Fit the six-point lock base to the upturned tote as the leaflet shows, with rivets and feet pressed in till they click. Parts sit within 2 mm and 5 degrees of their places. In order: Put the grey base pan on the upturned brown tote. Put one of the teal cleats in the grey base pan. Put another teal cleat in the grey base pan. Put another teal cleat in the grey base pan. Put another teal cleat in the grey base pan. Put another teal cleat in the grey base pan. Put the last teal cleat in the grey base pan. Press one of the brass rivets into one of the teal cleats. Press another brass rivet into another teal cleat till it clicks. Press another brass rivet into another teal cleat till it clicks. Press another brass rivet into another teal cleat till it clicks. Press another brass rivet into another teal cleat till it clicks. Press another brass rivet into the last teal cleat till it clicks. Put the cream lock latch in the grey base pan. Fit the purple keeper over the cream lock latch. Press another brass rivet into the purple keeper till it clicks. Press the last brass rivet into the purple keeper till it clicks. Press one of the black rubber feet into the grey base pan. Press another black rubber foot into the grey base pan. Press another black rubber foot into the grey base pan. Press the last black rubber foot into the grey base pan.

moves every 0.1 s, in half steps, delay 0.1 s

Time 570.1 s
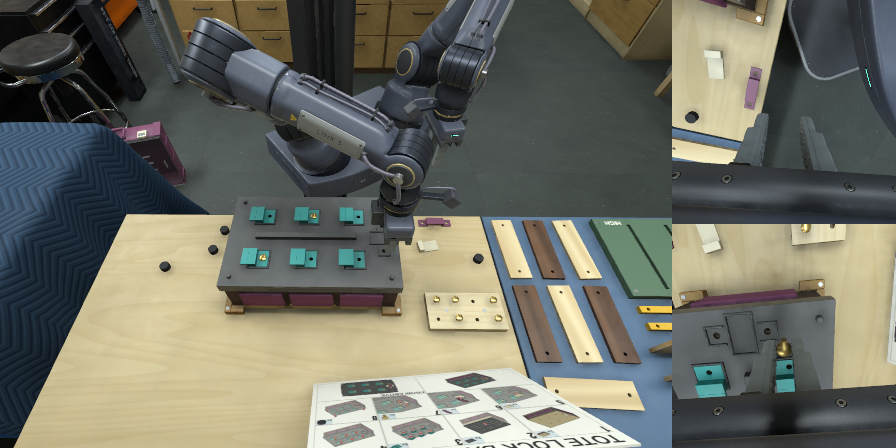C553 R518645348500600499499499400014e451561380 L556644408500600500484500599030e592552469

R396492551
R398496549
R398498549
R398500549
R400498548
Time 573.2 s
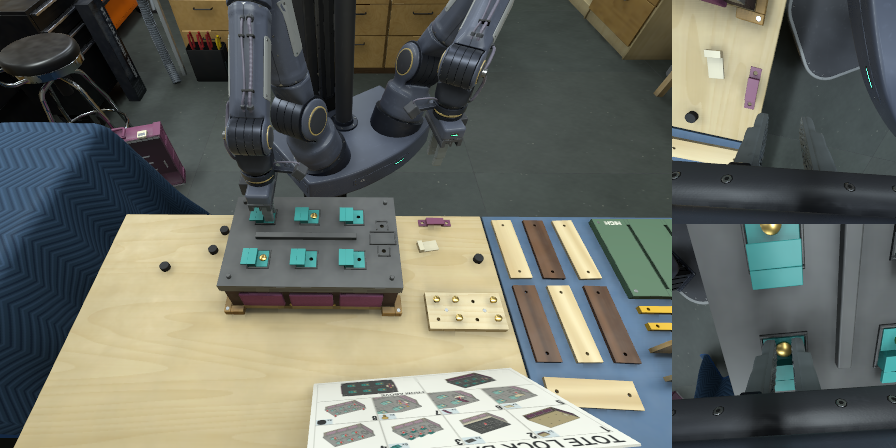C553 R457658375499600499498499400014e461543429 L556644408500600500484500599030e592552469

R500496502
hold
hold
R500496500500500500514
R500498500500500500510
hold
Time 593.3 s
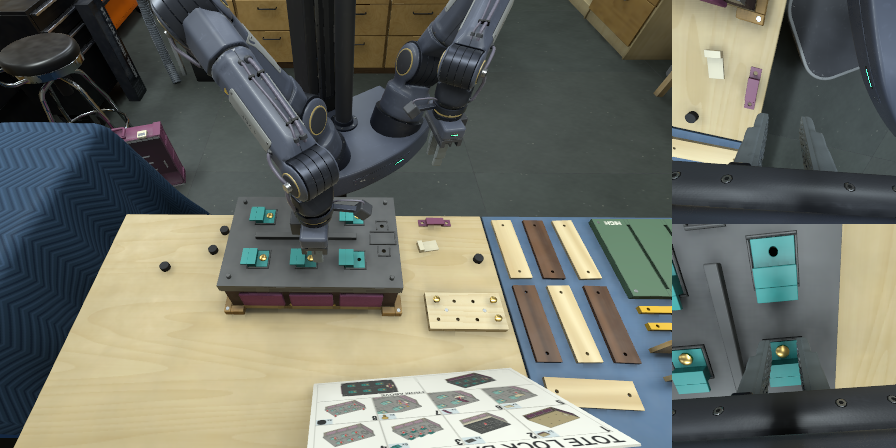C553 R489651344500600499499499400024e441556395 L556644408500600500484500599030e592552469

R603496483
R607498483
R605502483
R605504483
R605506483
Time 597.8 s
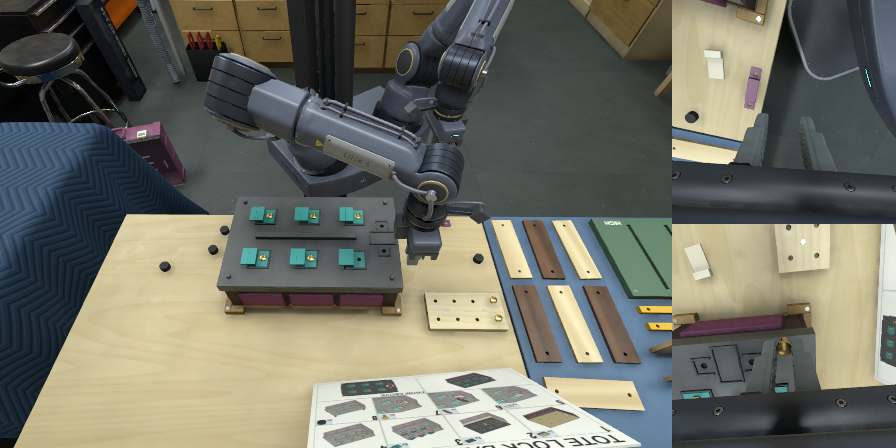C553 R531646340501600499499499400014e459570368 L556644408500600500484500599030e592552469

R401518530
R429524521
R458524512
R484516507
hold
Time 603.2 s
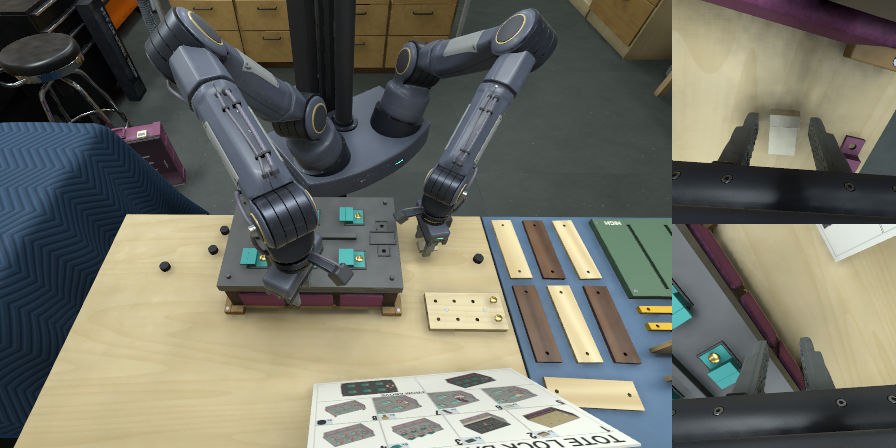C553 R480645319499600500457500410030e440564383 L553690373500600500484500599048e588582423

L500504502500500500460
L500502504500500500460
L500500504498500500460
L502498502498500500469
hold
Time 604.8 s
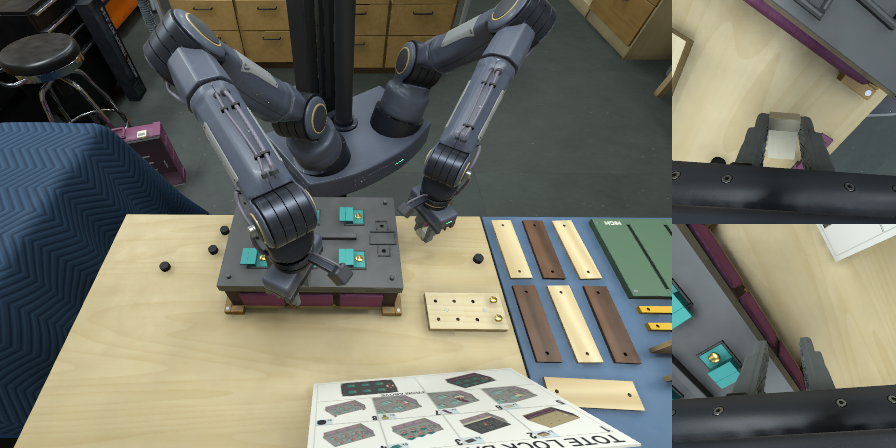C553 R479645319499600500457500410030e439565383 L549671372500600499448501585029e584572429

L488444497500460500500
L488444497500460500500
L488446497500462500500
L490450494500462500500
L490460496500462500500
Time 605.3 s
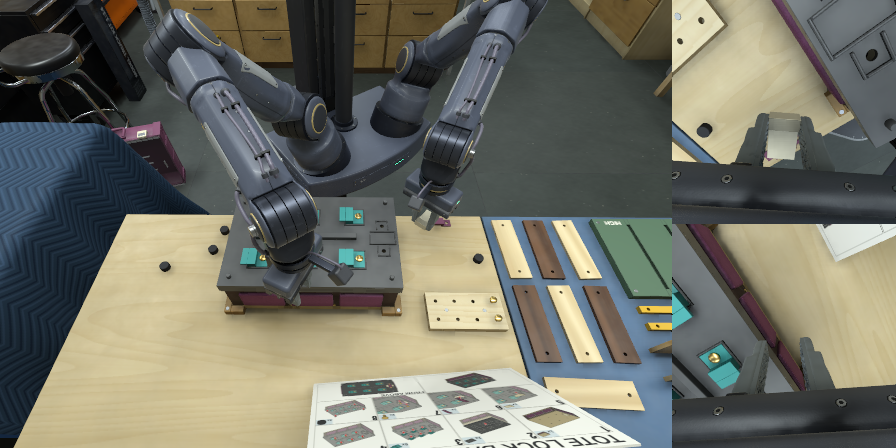C553 R479645319499600500457500410030e439565383 L546658370501600500421501561029e579566433

L488470497500462500500
L488478497500460500500
L488486497500460500500
L488490497500460500500
L488492497500462500500
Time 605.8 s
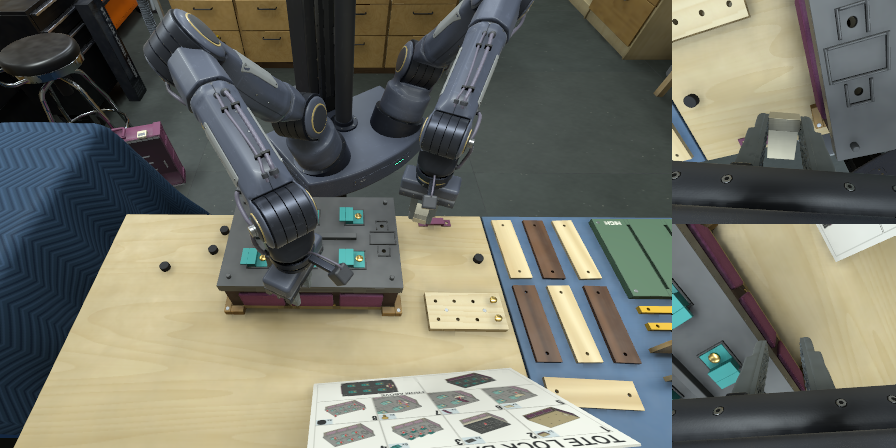C553 R480645319499600500457500410030e439565383 L543652368501600500404501530029e574564433

L488494497500462500500
L488494497500462500500
L488494497498460500500
L488496497498460500500
L490498496500462500500
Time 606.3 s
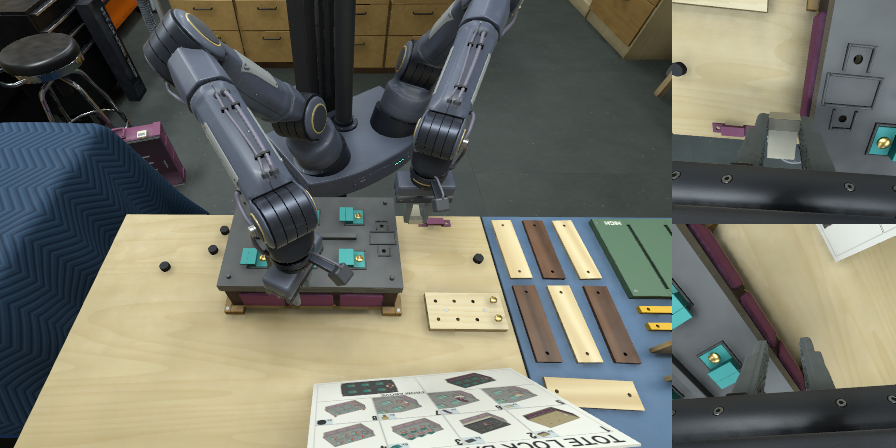C553 R480645319499600500457500410030e439565383 L540651366501600500400501494029e569563433

L490498496500462500500
L488498497500462500500
L488500499500462500500
L488500497500460500500
L488498497498460500500
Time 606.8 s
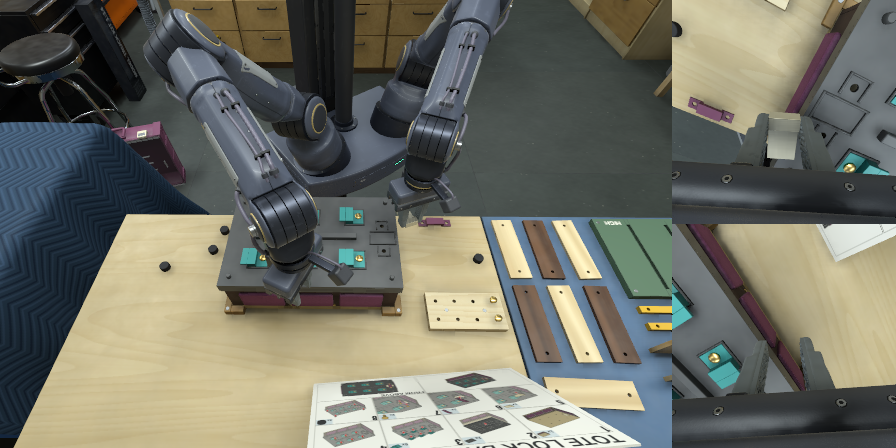C553 R480645319499600500457500410030e439565383 L536651365501600501409501459029e564563432

L488498497500462500500
L488498497500462500500
L488498497500460500500
L488498497498460500500
L490498498500462500500
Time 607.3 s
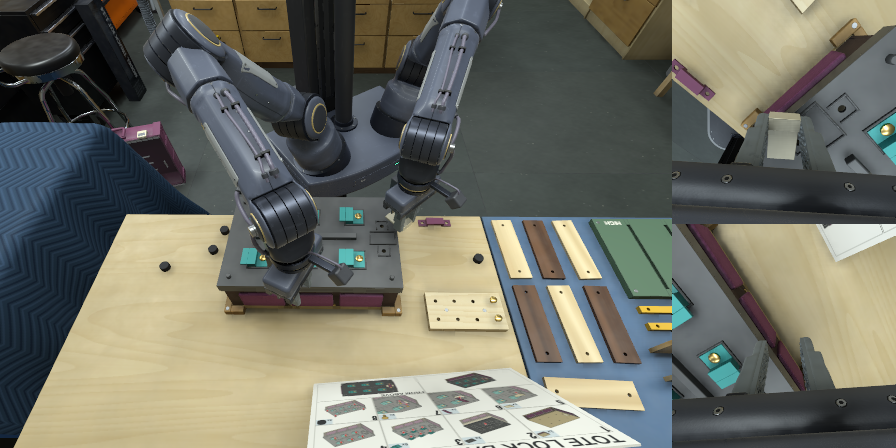C553 R480645319499600500457500410030e439565383 L533651363501600501426501432029e560563431

L490498496500462500500
L488498497500462500500
L488500497498462500500
L488500497498462500500
L488500497500460500500
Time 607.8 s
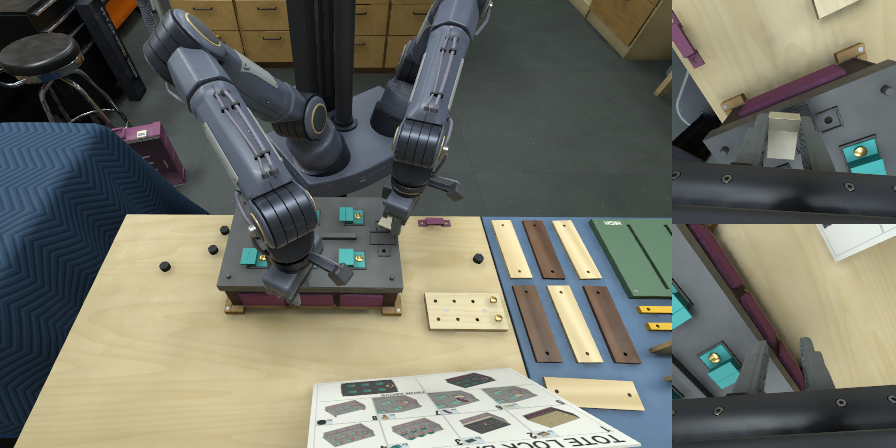C553 R480645319499600500457500410030e439565383 L530651362501600501454501411029e555564430

L488500497500460500500
L488504497500460500500e490508492
L490506496500464500500e490508492
L490508496500466502500
L492510498498474502500
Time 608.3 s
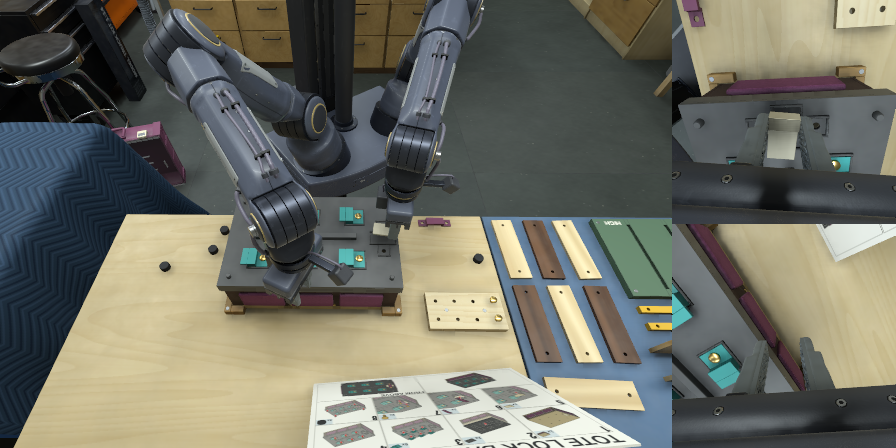C553 R480645319499600500457500410030e439564383 L527653360500600501491501400029e550565429

L496514502498484500500
L498510504
L500504502500498500500
hold
hold
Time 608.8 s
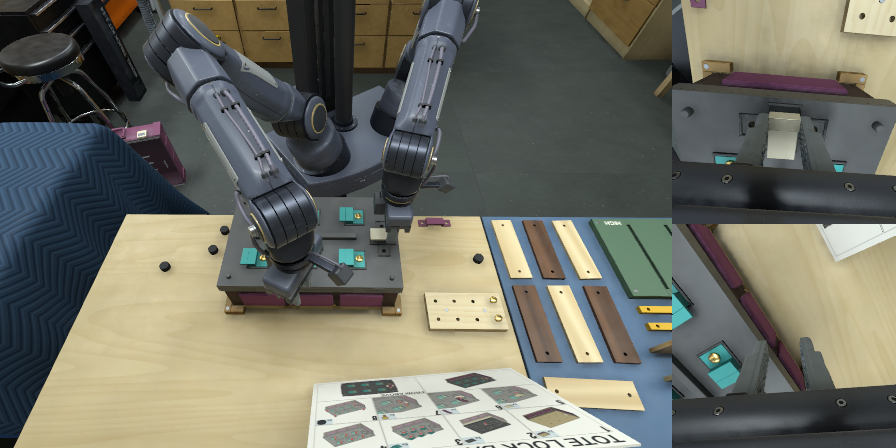C553 R480645319499600500457500410030e439564383 L526655359500600501498501400029e549566428

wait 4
L500498504
hold
hold
hold
L502504502
L504512502
L504516504
L502514504
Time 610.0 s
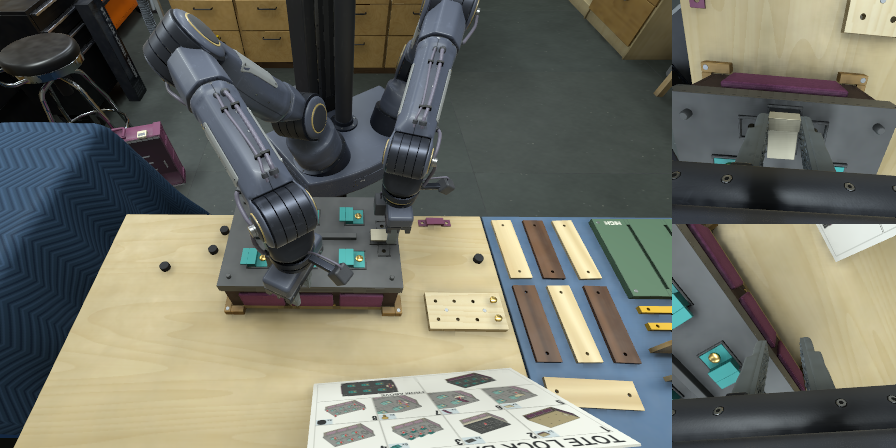C553 R480645319499600500457500410030e439564383 L527657359500600501498501400029e549567427

hold
hold
hold
L500498502502500500515
L500496502500500500511
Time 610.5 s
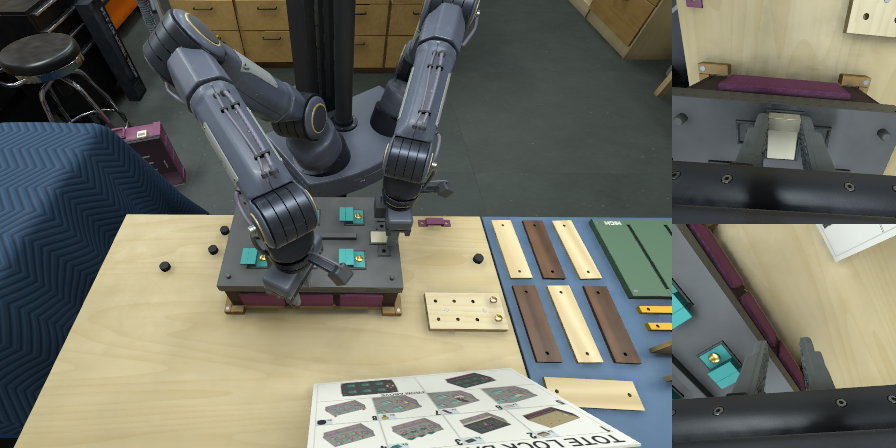C553 R479645319499600500457500410030e439564383 L527658360500600501498501400029e549567427

L500496502500500500500
L500498504
hold
L500496504
L500482502
L502466504500502500500
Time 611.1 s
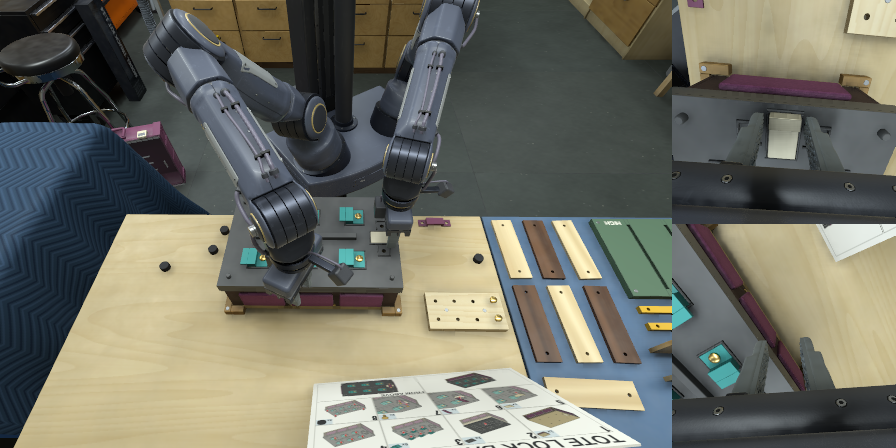C553 R480645319499600500457500410030e439564383 L527658360500600501498501400040e549567427

L513458511500512500500
L523460521500524500524
L529474527500532500500
L531488531498538500500
L533498533500540500500
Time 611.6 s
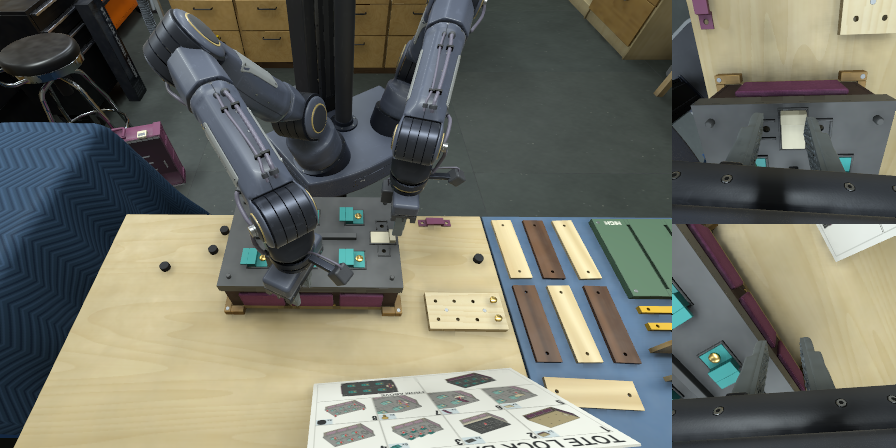C553 R480645319499600500457500410030e439564383 L531649363500600501480501402045e555561433

L535500532500538500500
L535500530500538500500
L535502532500540500500
L535508532500540500500
L533514533500540500500
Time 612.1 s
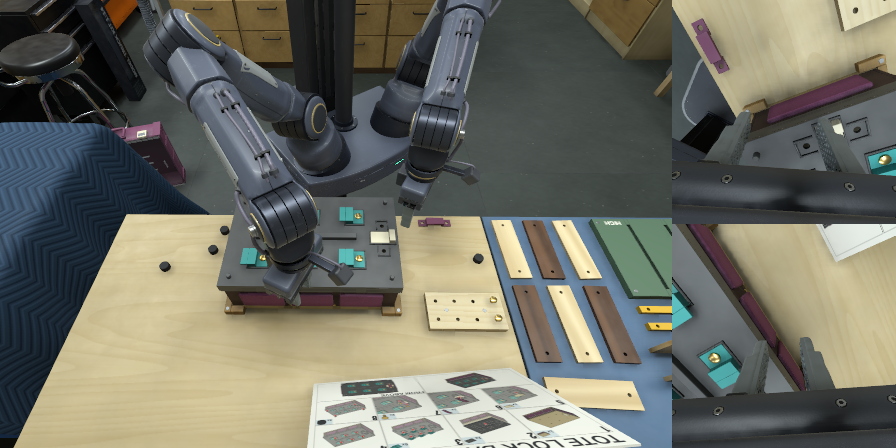C553 R480645319500600500457500410030e439565383 L540650371500600501447501415064e564557439

L533520531500538500500
L533526533500538500500
L535536532500538500500
L535544532500538500500
L533548531500538500500
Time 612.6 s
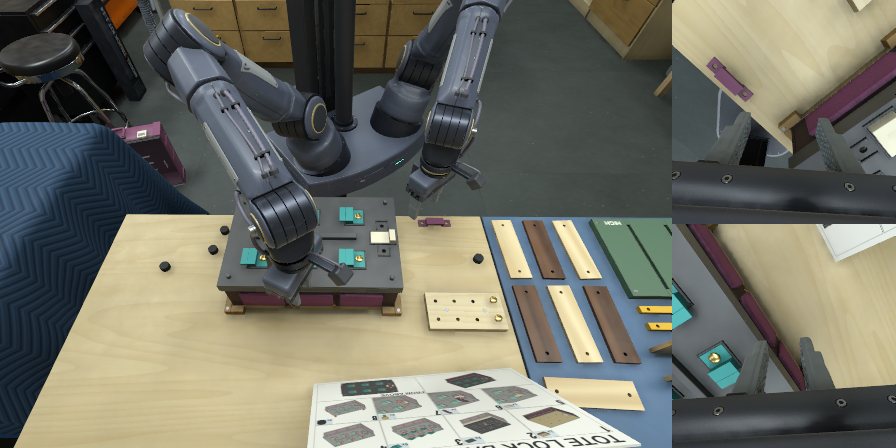C553 R480645319500600500457500410030e439565383 L549658379500600501421501439064e571557441

L533546531500538500500
L533546533500538500500
L533548533498538500500
L533548531498538500500
L535548530500540500500
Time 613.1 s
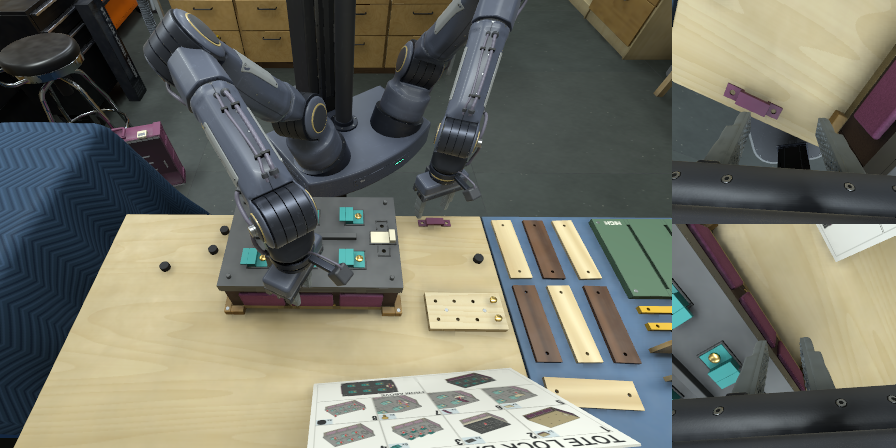C553 R480645319500600500457500410030e439565383 L557671387500600500405500470064e579559441

L533546531500538500500
L531544529500534500500
L523538523500524500500
L515530515500516500500
L506516508
